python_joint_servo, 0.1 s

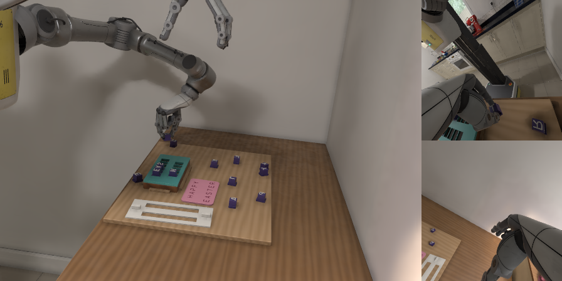R joints 103 40 -56 84 -108 98 -118, 630 6 1321, 0 0 -100, 100 0 0, 104, tips 9 -10 133, 25 112 135, 7 113 135, -11 113 131. L joints 22 83 -33 103 115 -96 -116, 407 508 926, 0 1 -100, 74 67 0, 5, tips 16 -36 134, 17 -68 135, 7 -48 68, -11 -46 60. Torso joints 780. Base. Camera 901 -885 1431, -22 92 -33, 96 27 9
right.servo_j([1.800, 0.695, -0.985, 1.461, -1.887, 1.711, -2.055])
right.gripper.move(0.104)
right.move_thumb(0.009, -0.010, 0.133)
right.move_index(0.025, 0.112, 0.135)
right.move_middle(0.007, 0.113, 0.135)
right.move_ring(-0.011, 0.113, 0.131)
left.servo_j([0.389, 1.453, -0.573, 1.798, 2.010, -1.683, -2.023])
left.gripper.move(0.005)
left.move_thumb(0.016, -0.036, 0.134)
left.move_index(0.017, -0.068, 0.135)
left.move_middle(0.007, -0.048, 0.068)
left.move_ring(-0.011, -0.046, 0.060)
torso.move(0.780)
base.move(0.000, 0.000, 0.000)

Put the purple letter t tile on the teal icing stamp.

left.servo_j([0.359, 1.482, -0.541, 1.809, 2.072, -1.603, -1.919])
left.gripper.move(0.000)
left.move_thumb(0.017, -0.046, 0.131)
left.move_index(0.019, -0.058, 0.132)
